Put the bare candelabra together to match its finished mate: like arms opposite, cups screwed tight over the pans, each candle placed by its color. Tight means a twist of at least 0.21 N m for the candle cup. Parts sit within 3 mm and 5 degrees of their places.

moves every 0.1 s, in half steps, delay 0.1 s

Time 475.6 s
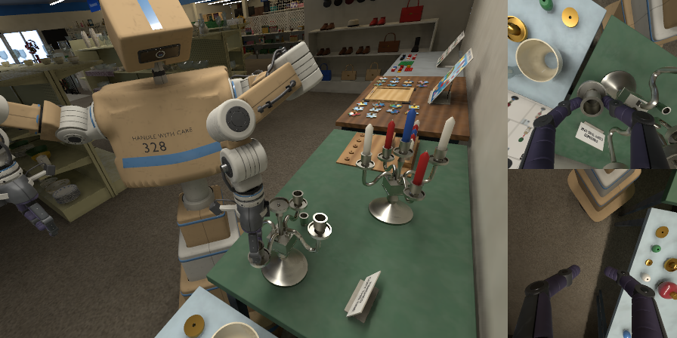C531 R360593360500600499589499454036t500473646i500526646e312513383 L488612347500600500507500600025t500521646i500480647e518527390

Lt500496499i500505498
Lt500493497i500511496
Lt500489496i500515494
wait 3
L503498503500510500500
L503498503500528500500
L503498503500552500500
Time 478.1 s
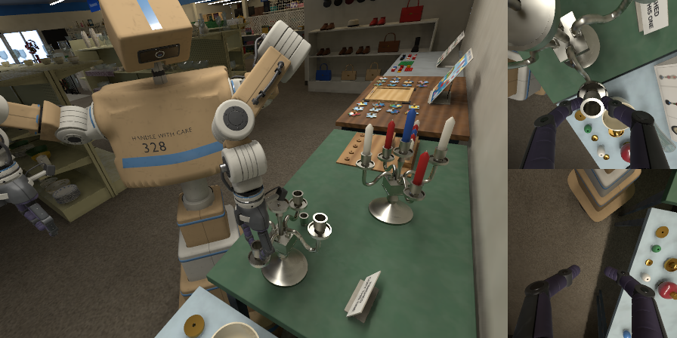C531 R360593360500600499589499454036t500473646i500526646e312513383 L488613346499600500548501412024t500520646i500480646e512517392

L504500504499594499500
L501500504500594500500
L501498504500594500500
L503498503499592501500
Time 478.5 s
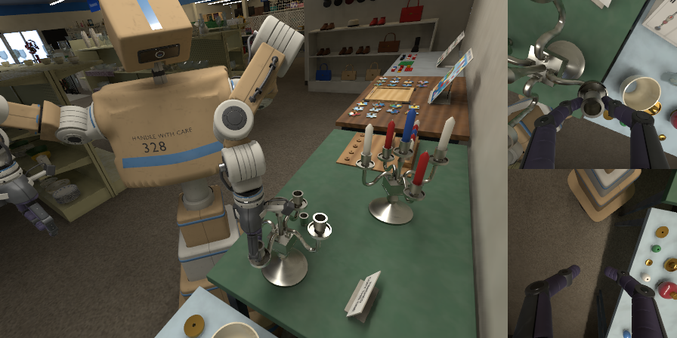C531 R360593360500600499589499454036t500473646i500526646e312513383 L488613346500600500482500402024t500520646i500480646e509514393

L503500503499590501500
L503500503500592500500
L503498503500592500500
L503498503499594501500
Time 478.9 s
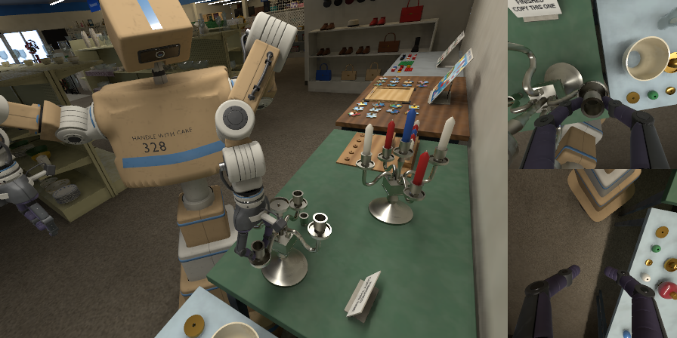C531 R360593360500600499589499454036t500473646i500526646e312513383 L488613346500600501426500433024t500520646i500480646e506512394

L503500503499594501500
L503500503497592500500
L501498501499592499500
L501498501500594500500
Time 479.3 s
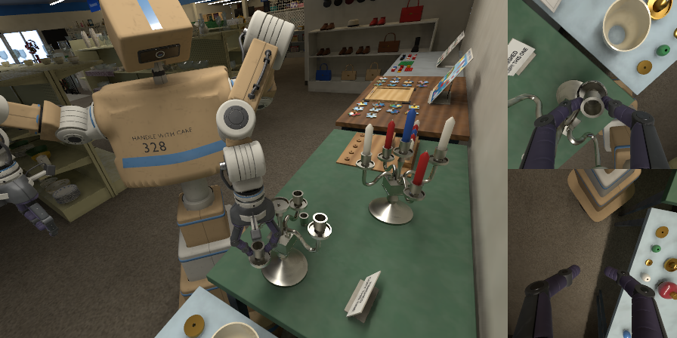C531 R360593360500600499589499454036t500473646i500526646e312513383 L488613347500600500400500493024t500520646i500480646e505511395

L501500501500594500500
L503498503500582500500
L501498504500564500500
L501500501500542500500
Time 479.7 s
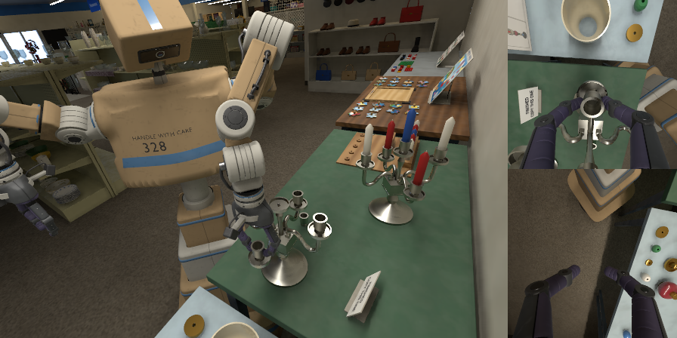C531 R360593360500600499589499454036t500473646i500526646e312513383 L488613347500600500415500552024t500520646i500480646e505511394

L501500501499520501500
hold
hold
Lt500492498i500511497
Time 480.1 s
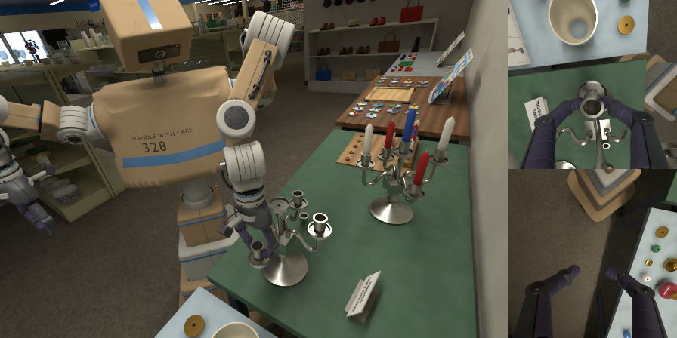C531 R360593360500600499589499454036t500473646i500526646e312513383 L488613347500600500422500563024t500520646i500480646e505511394

Lt500497499i500504499
Lt500501500i500499500
Lt500503500i500497500
Lt500505500i500495500
Lt500506500i500493500
Li500495500
L501496504
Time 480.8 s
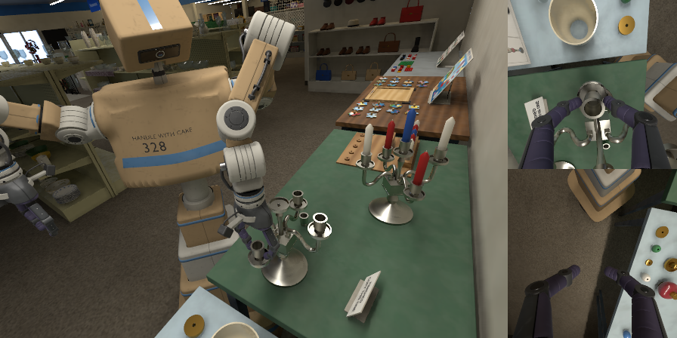C531 R360593359500600499589499454036t500473646i500526646e312513383 L488613347500600500422500563034t500526646i500475646e505511394

hold
hold
hold
L501498501500488500500
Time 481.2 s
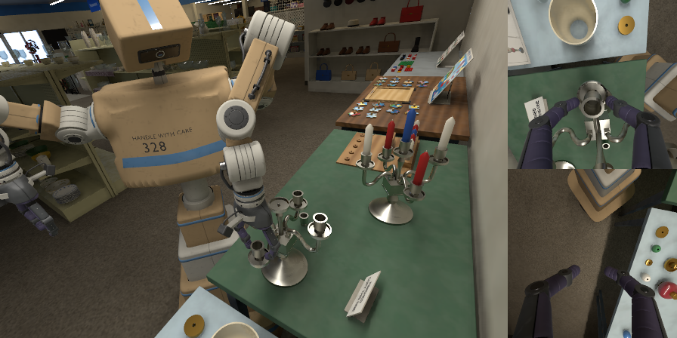C531 R360593360500600499589499454036t500473646i500526646e312513383 L487613347500600500422500563039t500528646i500472646e505511395

L501496501500476500500e515516492
L501496504500462500500e525524489
L503498503500448500500e529530487
L501500504500426500500e533544483
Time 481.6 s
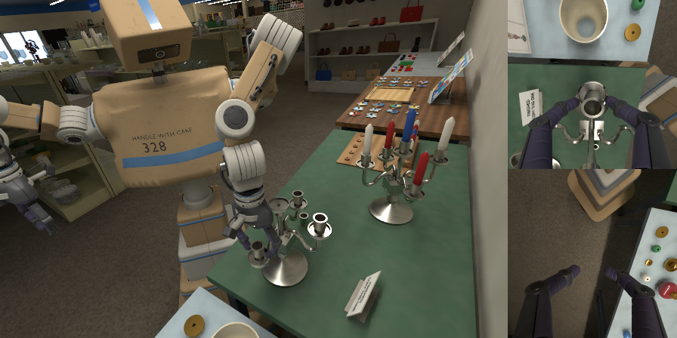C531 R360593360500600499589499454036t500473646i500526646e312513383 L487613347500600500411500546039t500528646i500472646e509513394

L500498503500406500500e534552481
L501498504500396500500
L503498503500394500500
L501498504503394500500
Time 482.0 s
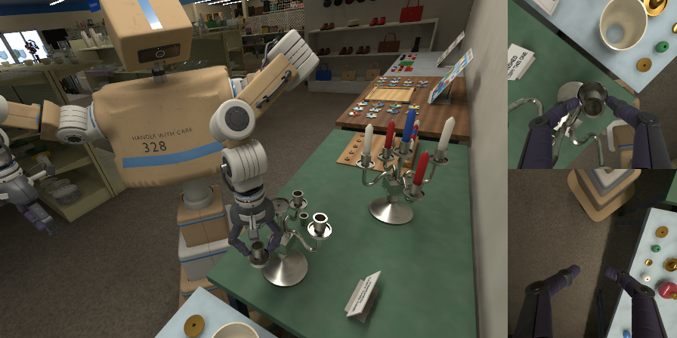C531 R360593359500600499589499454036t500473646i500526646e312513383 L488613347500600500402499480039t500528646i500472646e516521391

L500496503501394501500
L500498503500392500500e500514494
L501498501500394500500
L503498503500394500500e495506497
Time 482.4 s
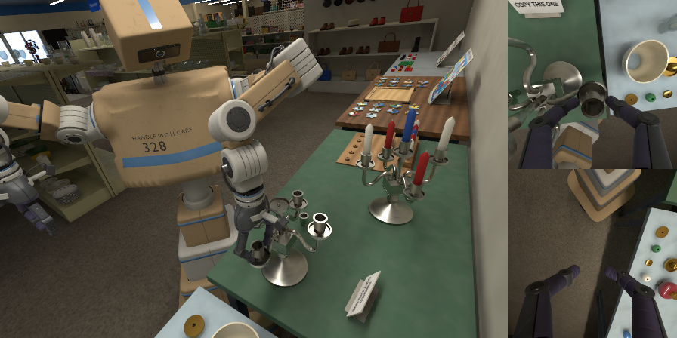C531 R360593360500600499589499454036t500473646i500526646e312513383 L488613346499600500442500418039t500528646i500472646e517525390

L503498503500392500500e497506497
L501498504500392500500e495502497
L501498504501394501500e496506496
L501498504500392500500e495502497
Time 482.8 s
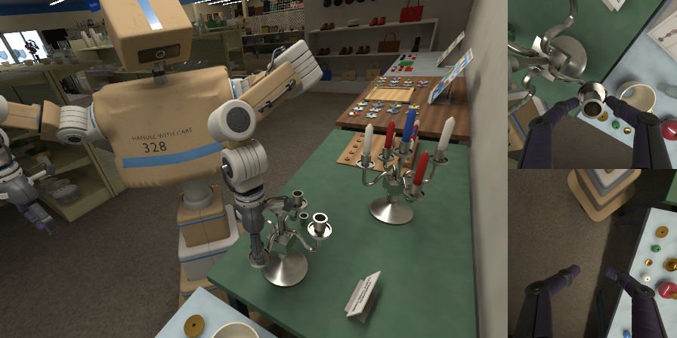C531 R360593360500600499589499454036t500473646i500526646e312513384 L488613347499600500515500401039t500528646i500472646e518526390

L501498501500392500500e495502497
L501498501500394500500e493498498
L503498503501392501500e497504497
L501496504500392500500e497504497
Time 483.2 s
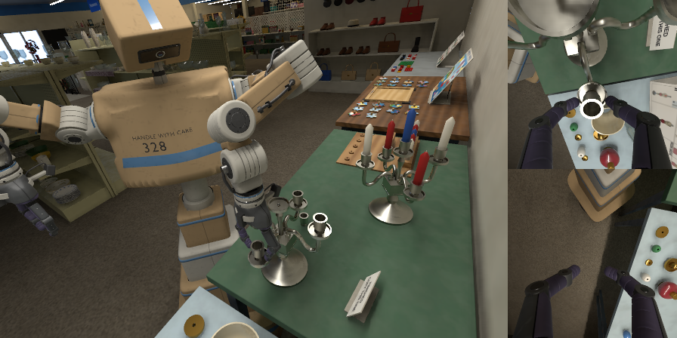C531 R360593360500600499589499454036t500473646i500526646e312513383 L488613347500600500580500440039t500528646i500472646e517526390

L500498503500394500500e496502498
L500498503500392500500e496504498
L503498503500392500500e499502499
L503498503500394500500e497498500
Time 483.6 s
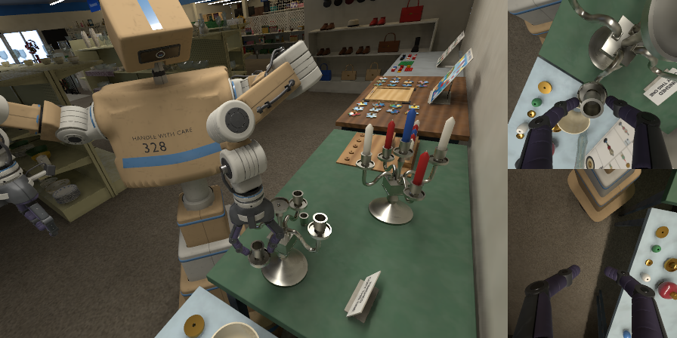C531 R360593360500600499589499454036t500473646i500526646e312514383 L488613347500600500599500513039t500528646i500472646e517526390

L501498501499394501500e497500500
L500498503500394503500e499502499
L501498504501392501500e499504499
L503498503500394500500e497504497
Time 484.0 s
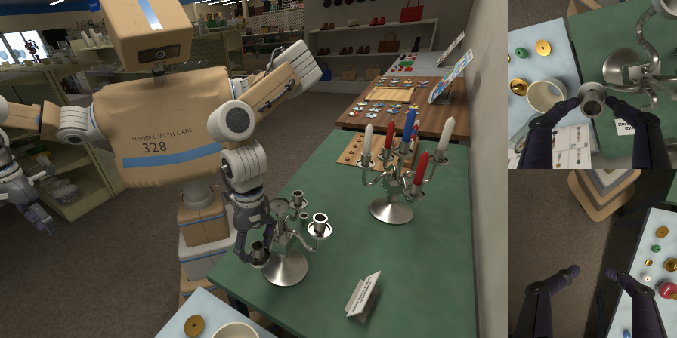C531 R360593360500600499589499454036t500473646i500526646e312514383 L488613347500600500563501577039t500528646i500472646e517526390

L503498503500394500500e497504497
L501496504500416500500e500506497
L501498504500438500500e500510497
L503498503500466500500
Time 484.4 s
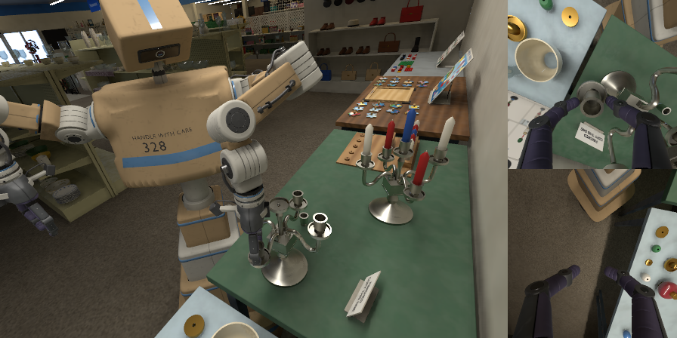C531 R360593360500600499589499454036t500473646i500526646e312513383 L488613347500600500501500600039t500528646i500472646e518526390

L503498503
hold
Lt500495500i500504500
hold
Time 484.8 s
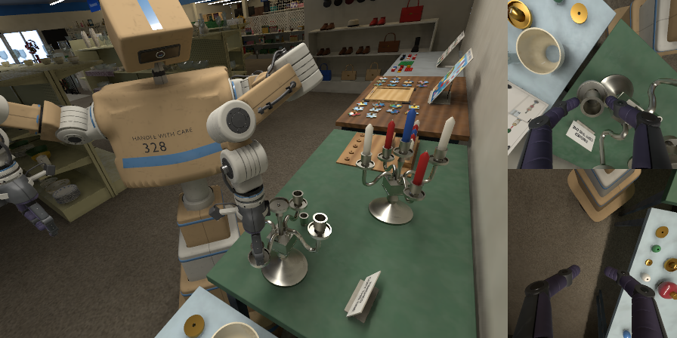C531 R360593360500600499589499454036t500473646i500526646e312514384 L488613347500600500491500600039t500528646i500472646e518527389

Lt500495500
Lt500495500i500504500
Lt500495500i500504500
Lt500499500i500504500
Lt500499500i500499500
Lt500496499i500505499
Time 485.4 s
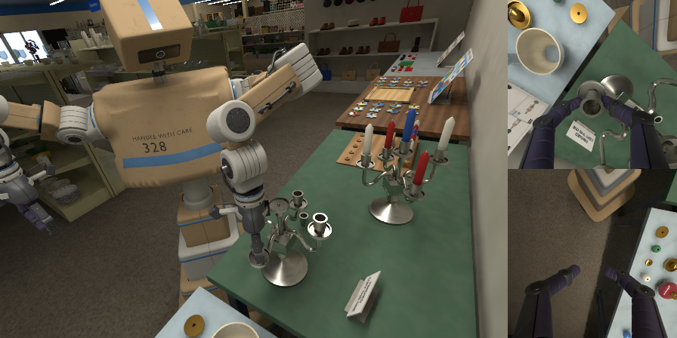C531 R360593360500600499589499454036t500473646i500526646e312514383 L488613347500600500492500600025t500521646i500479646e518527389

Lt500491497i500510497
Lt500489496i500515495
hold
Lt500489497
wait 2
L500498503499510501500
L500500503499528501500
L501500501500552500500
